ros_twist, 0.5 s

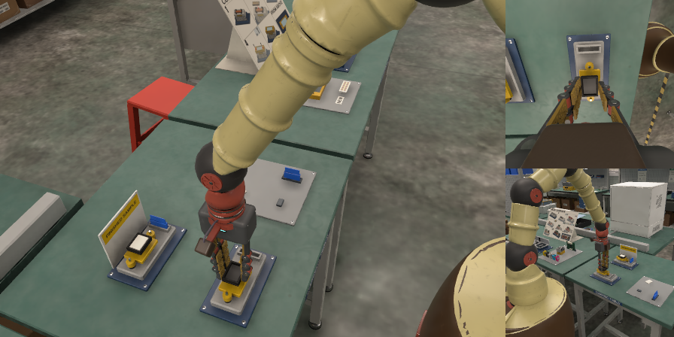R 555 122 78, 0 0 -100, -98 -18 0, 35. Camera 234 501 792, 42 -61 -67, -84 -54 -4

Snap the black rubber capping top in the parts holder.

twist: {linear: {x: -0.001, y: 0.000, z: -0.008}, angular: {x: 0.00, y: 0.00, z: 0.00}}
gripper: {position: 0.025}
